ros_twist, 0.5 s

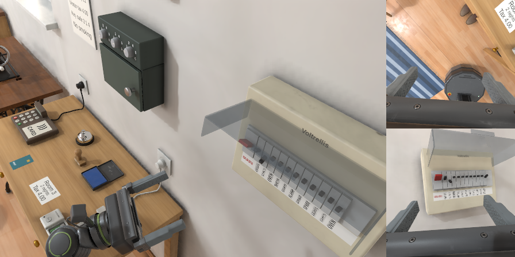R 401 -553 1309, 37 -87 34, -92 -39 -1, 110. L 642 234 1094, 0 0 -100, 0 -100 0, 110. Camera 32 -595 1801, 77 2 -64, 7 -100 6

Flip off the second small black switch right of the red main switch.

right_twist: {linear: {x: 0.003, y: -0.001, z: -0.001}, angular: {x: 0.00, y: 0.00, z: 0.00}}
right_gripper: {position: 0.110}
left_twist: {linear: {x: 0.000, y: 0.000, z: 0.000}, angular: {x: 0.00, y: 0.00, z: 0.00}}
left_gripper: {position: 0.110}
